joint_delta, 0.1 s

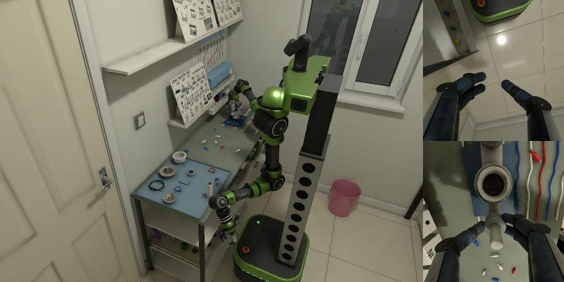R joints 40 34 77 25 -80 143, 589 -591 923, -1 0 -100, -100 1 1, 26, tips 0 -21 144, 12 22 146, -12 23 146. L joints 58 -17 114 -40 -103 -86, 160 477 765, 0 0 -100, -94 35 0, 26, tips 0 22 146, 12 -21 146, -12 -21 146. Torso joints 607. Base. Camera -169 1314 1980, 37 -74 -56, -89 -45 0

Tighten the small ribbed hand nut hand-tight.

R500500500500500500485t500518493i500482494m500482494 L500500500500500500499i500500500m500500500 B500500500
